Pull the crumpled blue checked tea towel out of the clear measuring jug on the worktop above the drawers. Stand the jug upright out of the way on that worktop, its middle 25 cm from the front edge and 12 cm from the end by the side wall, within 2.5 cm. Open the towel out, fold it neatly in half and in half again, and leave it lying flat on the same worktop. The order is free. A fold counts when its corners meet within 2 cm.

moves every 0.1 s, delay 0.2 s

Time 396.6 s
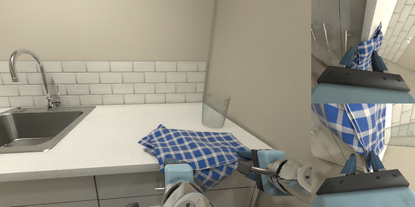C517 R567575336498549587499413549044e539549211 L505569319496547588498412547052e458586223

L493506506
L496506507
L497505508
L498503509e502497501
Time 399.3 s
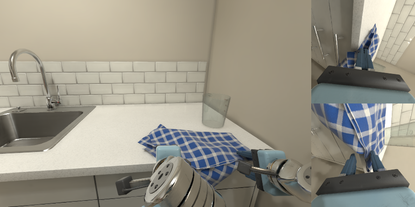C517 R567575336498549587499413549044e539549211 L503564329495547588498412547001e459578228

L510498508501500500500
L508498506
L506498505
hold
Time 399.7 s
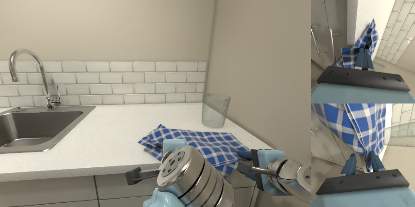C517 R567575336498549587499413549044e539549211 L507563332496547588498412547001e462574230

hold
hold
hold
hold
hold
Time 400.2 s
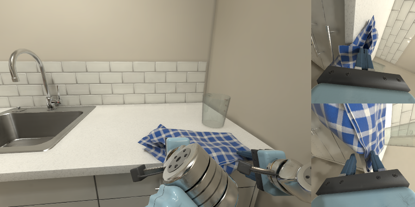C517 R567575336498549587499413549044e539549211 L508563333496547588498411546001e462573231

L500499499
L500501500
L500503501
L500504502
L500504502
L500504501
L500503499
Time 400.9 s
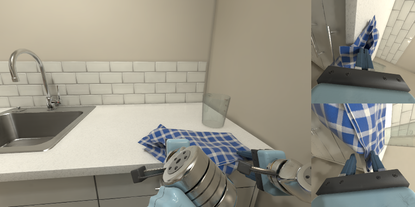C517 R567575336498549587499413549044e539549211 L508565334496546588498411546001e462573231

L500503499
L500502499
L500503499
L500503499
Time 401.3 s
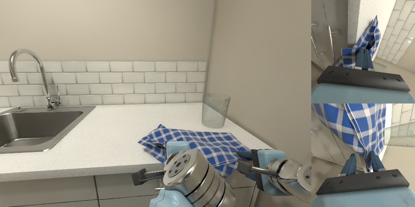C517 R567575336498549587499413549044e539549211 L508567334496547588498411546001e462574230

L500503499
L499503499
L500498499
L500498500
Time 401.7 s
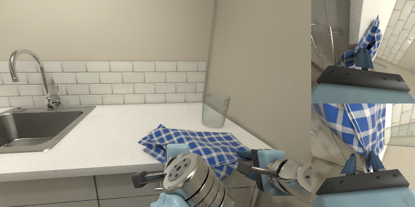C517 R567575336498549587499413549044e539549211 L509568334496546589498411546001e461575230

hold
hold
hold
hold
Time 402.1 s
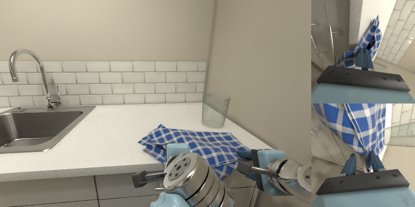C517 R567575336498549587499413549044e539549211 L509567334496546589498411546001e462574230

hold
hold
L499497501500500500519
L499494502
L499493502
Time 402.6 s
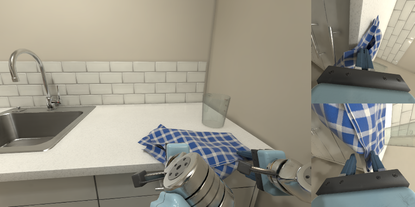C517 R567575336498549587499413549044e539549211 L508567335496547588498411546001e462574230

L499496501
hold
L500499500
hold
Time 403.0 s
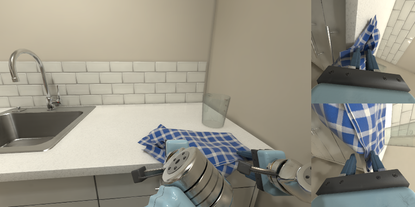C517 R567575336498549587499413549044e539549211 L508566335496546588498411546020e462573231

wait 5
R501499499
R502499499
R504499500
R505499500
R505499500
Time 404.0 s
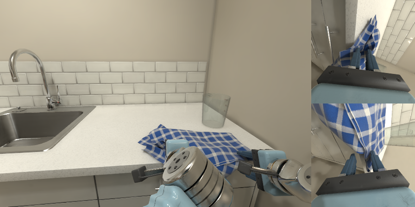C517 R567575336498549587499413549044e539549211 L508566335496546588498411546020e462573231

R505499500
R505499500
R505499500
R506499500
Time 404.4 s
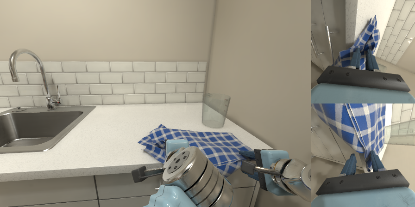C517 R570575336498549587499413549044e540550212 L508566335496546588498411546020e462573231

R506499500
R506499500
R505499500
hold
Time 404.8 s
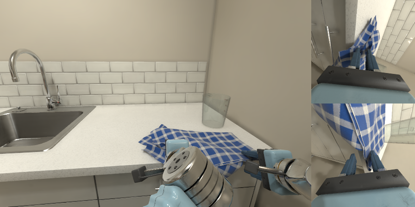C517 R572575337498550587499413549044e542551212 L508566335496546588498411546020e462573231

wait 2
R500498499
L500500499
R501499499
R501499499
R503499499
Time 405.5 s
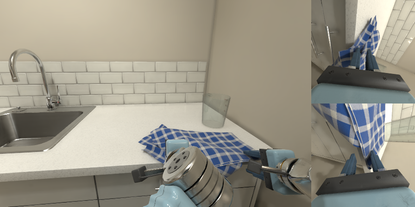C517 R573575337498550587499413550044e542551213 L508566335496546588498411546020e462573231

R504499499
R505499499
R505499499
R505499499
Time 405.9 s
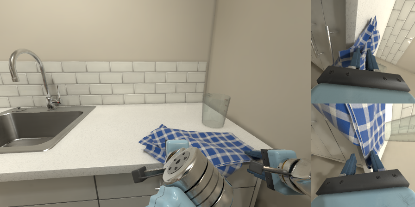C517 R574575337498550587499413550044e543551213 L508566335496546589498411546020e462573231

R505499500
R505499500
R504499499
hold
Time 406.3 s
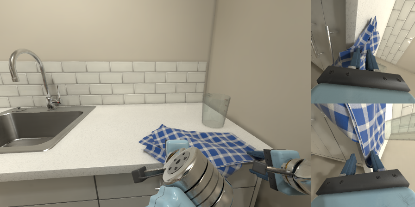C517 R576575337498550587499413549044e544552213 L508566335496546589498411546020e462573231

hold
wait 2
R502499500
R503499500
R504499499
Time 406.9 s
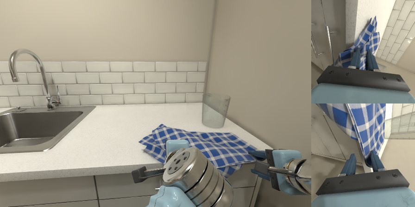C517 R577575337498549587499413549044e545552213 L508566335496546589498411546020e462573231

R503499499
R504499499
R504499500
R504499500
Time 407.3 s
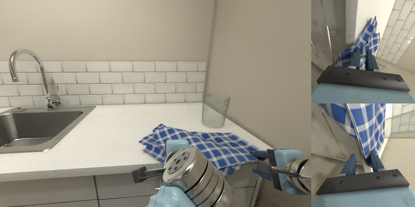C517 R578575337498549587499413549044e545552214 L508566335496546589498411546020e462573231

R503499500 L499500500
hold
hold
hold
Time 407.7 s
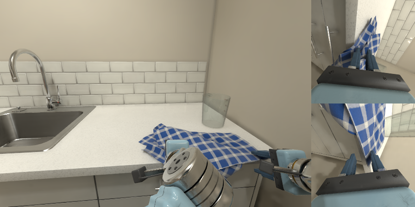C517 R580575337498549587499413549044e546553214 L508566335496546589498411546020e462573231

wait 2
R498499499
R496499499
R495499499
R495499499
R495499499
R495499499
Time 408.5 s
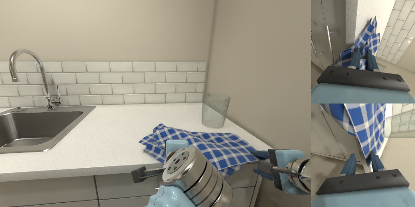C517 R578575337498549587499413549044e545552214 L508566335496546589498411546020e462573231

R497497499
R498494498
R500492498
R500492498
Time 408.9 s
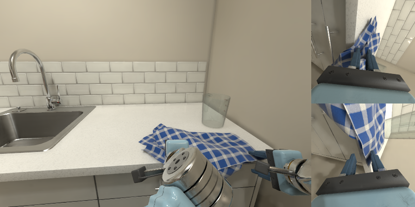C517 R577575336498550587499413549044e544552213 L508566335496546589498411546020e462573231

R499495499
hold
hold
hold
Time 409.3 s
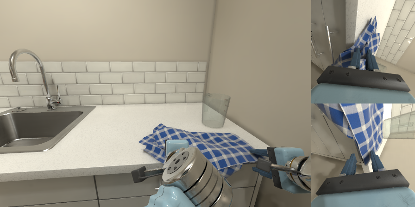C517 R577573336498550587499413550044e544552213 L508566335496546589498411546020e462573231

R502498499502500500496
R503497499503500500492
R506497498505500500500
R507497498506500500464
R508497497506500501500
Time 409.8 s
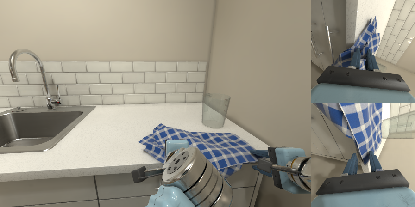C517 R578572336498547588499412547036e545551212 L508566335496546589498411546020e462573231

R507497497506500500500
R505497499505500500500
R503497500504500500500
R501497501503500500500
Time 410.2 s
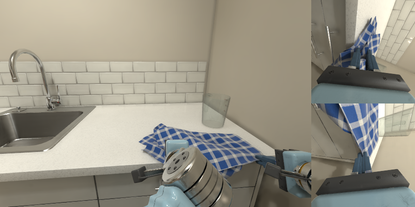C517 R581572335498540592499408540003e549551208 L508566335496546589498411546020e462573231

R501497501503500500500
R500497501503500500500
R501497501
hold
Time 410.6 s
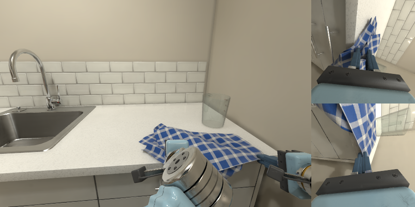C517 R581571336498536593499407536003e551551207 L508566335496546589498411546020e462573231

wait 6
R500499500
hold
hold
hold
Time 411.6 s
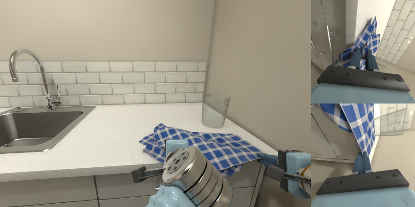C517 R582571336498535594499406535003e551551208 L508566335496546589498411546020e462573231

hold
L500499499
L500497499
L499495498
L499493496
L498493491
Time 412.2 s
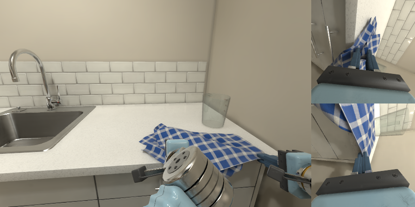C517 R582571336498535594499406535003e551551208 L508565335496547588498411546020e462573231

L496495487
L494496483
L494497481499500500500
L495499480
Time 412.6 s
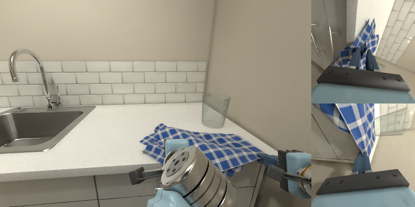C517 R582571336498535594499406535003e551551208 L507563331496546588498411546020e461575229

L496501479
L497503480
L497504481
L498503484
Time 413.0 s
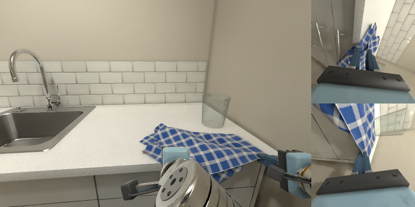C517 R582571336498535594499406535003e551551208 L505564323496547588498412547020e460581226

L499502489
L500501494
hold
L499499499
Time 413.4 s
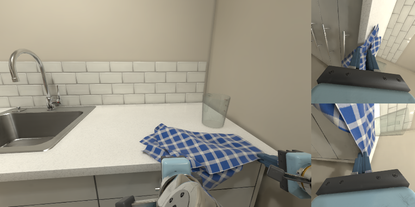C517 R582571336498535594499406535003e551551208 L505565318496547588498412547020e459584224

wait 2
L502498503500500500480
L505496508
L509495513
L511494517
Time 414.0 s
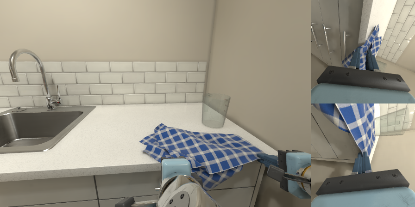C517 R582571336498535594499406535003e551551208 L505565319496547588498412547010e459583224

L512494519
L512494519
L510496517
L508498514
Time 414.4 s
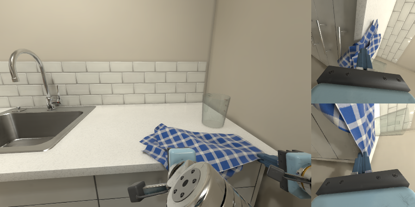C517 R582571336498535594499406535003e551551208 L510564326495548588498412548000e463575228

L506500512
L505502511
L504502508
L502501505
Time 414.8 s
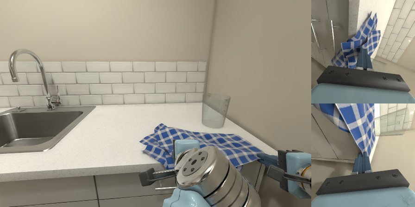C517 R582571336498535594499406535003e551551208 L513563332495548588498412548000e465570231

hold
L500499500
hold
hold
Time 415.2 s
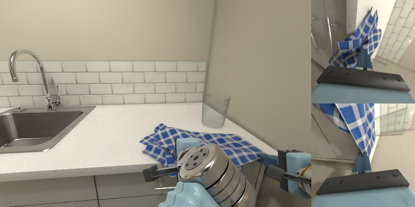C517 R582571336498535594499406535003e551551208 L514564334495547588498412547000e465570232

hold
L499499500
L499501500
L499502499
L500502499
L500502499
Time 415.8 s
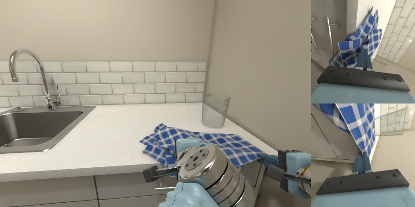C517 R582571336498535594499406535003e551551208 L514565334495547588498412547000e465570231

L500502499
L499502499
L499502499
L499502499
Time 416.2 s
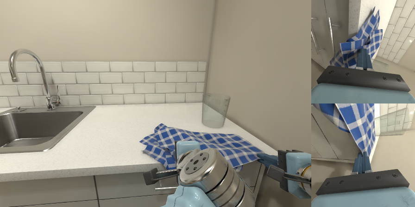C517 R582571336498535594499406535003e551551208 L514567334495547588498412547000e465570231

L500502499
L500503499
L500503499
L500498499
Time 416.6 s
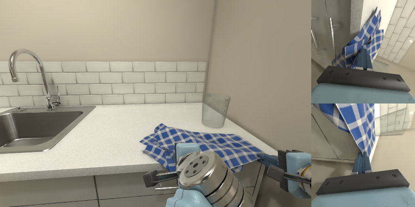C517 R582571336498535594499406535003e551551208 L514568334496547588498412547000e465571231

hold
hold
hold
L499499500
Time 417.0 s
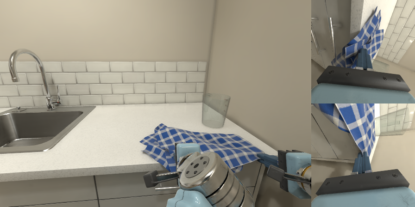C517 R582571336498535594499406535003e551551208 L514568334495547588498412547000e465571231

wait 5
L499499499
L498499499
L496499499
L494499499
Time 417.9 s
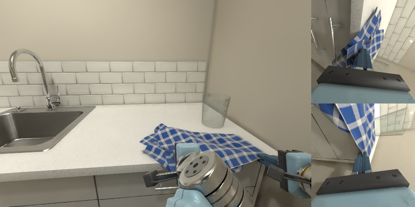C517 R582571336498535594499406535003e551551208 L514568334496547588498412547000e464571231

L493499498
L493499498
L494499498
L494499499
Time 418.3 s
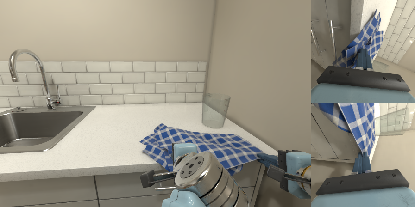C517 R582571336498535594499406535003e551551208 L512568334496547588498412547000e463572230

L493499499
L493499499
hold
L498499499
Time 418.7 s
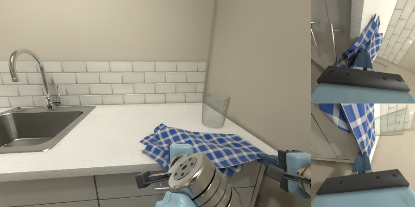C517 R582571336498535594499406535003e551551208 L510568334496547588498412547000e462574230

hold
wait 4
L499499498
hold
L499499497
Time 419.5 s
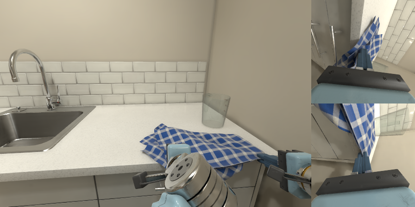C517 R582571336498535594499406535003e551551208 L509568333496547588498412547000e461574230

L499499496
L499497495
L499495495
L499493494
